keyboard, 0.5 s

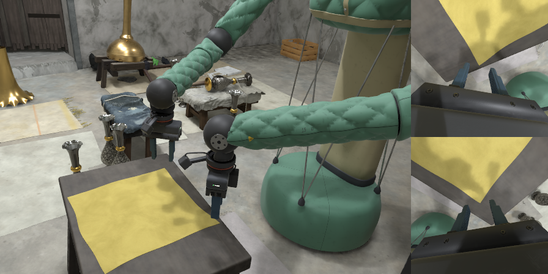R -109 540 880, 0 100 0, -98 0 18, 45. L 55 540 645, 0 100 0, 18 0 98, 45. Camera 1055, 2 47 88, 100 -5 0

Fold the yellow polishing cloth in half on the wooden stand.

R> f43 L> a2 f43 w1
